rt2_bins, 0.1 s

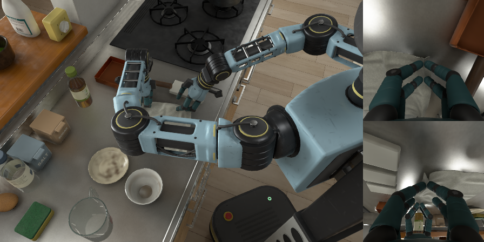R 437 250 42, 19 46 -87, -92 38 0, 0, tips 18 -2 131, 19 13 132, -19 26 131, -19 -26 131. L 509 376 27, 0 0 -100, 88 -48 0, 1, tips 19 9 131, 19 -8 131, -19 -9 131, -19 9 131. Camera -155 494 895, 51 -21 -83, -37 -93 0

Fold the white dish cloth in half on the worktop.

0 128 128 128 128 128 128 255 128 128 128 128 128 128 128 128 128 128 128 128 128 128 130 128 128 128 254 128 128 128 128 128 128 128 128 128 128 128 128
